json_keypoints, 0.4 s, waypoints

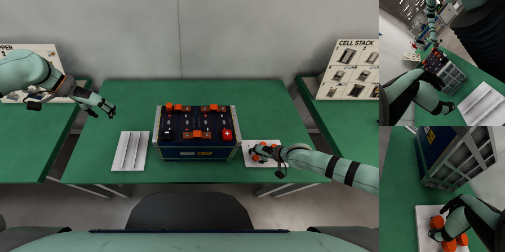R 350 -302 32, 0 0 -100, 76 64 0, 26, tips 13 12 104, 13 66 106, 6 36 62. L 404 293 282, 0 0 -100, -1 100 0, 38, tips 13 -14 104, 18 -65 105, 3 -65 105. Base. Head 0 54. Camera 89 0 704, 54 0 -84, 0 -100 0
{"right": {"points": [350.9, -302.7, 151.7, 332.7, -317.4, 31.7, 368.2, -287.5, 31.6], "thumb": [12.7, 12.4, 104.2], "index": [12.9, 66.3, 105.5], "middle": [5.6, 36.4, 62.2]}, "left": {"points": [404.2, 293.5, 401.9, 403.4, 322.4, 281.9, 404.1, 264.6, 281.9], "thumb": [12.6, -14.2, 104.3], "index": [17.7, -64.6, 105.5], "middle": [3.1, -64.6, 105.1]}, "base": [0.0, 0.0, 0.000], "head": [-0.001, 0.950]}

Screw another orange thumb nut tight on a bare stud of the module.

{"right": {"points": [350.8, -304.1, 150.1, 336.6, -315.3, 30.1, 364.1, -292.2, 30.1], "thumb": [12.8, 19.2, 104.3], "index": [12.9, 57.1, 105.6], "middle": [5.7, 36.4, 62.3]}, "left": {"points": [404.5, 293.5, 401.8, 403.7, 322.3, 281.8, 404.4, 264.3, 281.9], "thumb": [12.7, -13.9, 104.3], "index": [17.7, -64.6, 105.4], "middle": [3.1, -64.3, 105.1]}}
